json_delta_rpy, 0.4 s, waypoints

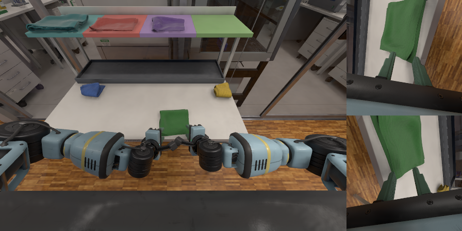R 472 -71 849, 78 20 -60, 61 0 79, 35. L 457 53 849, 78 -21 -59, -60 0 -80, 35. Base. Head 0 52. Camera 170 0 1346, 62 0 -78, 0 -100 0

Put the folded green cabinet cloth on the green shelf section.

{"right": {"position": {"x": 0.7, "y": -0.2, "z": 2.8}, "rotation": {"roll": 0.0, "pitch": 1.2, "yaw": 0.0}}, "left": {"position": {"x": 0.4, "y": -0.1, "z": 3.4}, "rotation": {"roll": 0.0, "pitch": 1.3, "yaw": 0.0}}, "base": {"forward": 0.1, "left": 0.0, "turn_left": 0.0}, "head": {"pan": 0.0, "tilt": -0.1}}
